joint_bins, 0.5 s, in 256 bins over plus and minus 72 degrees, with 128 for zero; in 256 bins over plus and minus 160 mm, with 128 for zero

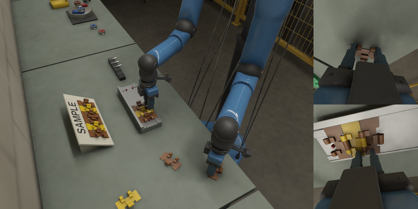R joints -37 15 82 0 -97 31, 436 56 49, 0 0 -100, 11 -99 0, 24. L joints 41 -8 103 0 -95 -90, 310 418 18, 0 0 -100, -75 -66 0, 48. Torso joints 800. Base. Camera 667 756 797, -25 -65 -71, -94 35 0

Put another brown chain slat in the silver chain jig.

128 127 133 128 124 128 64 128 128 132 128 123 128 88 128 128 128 128
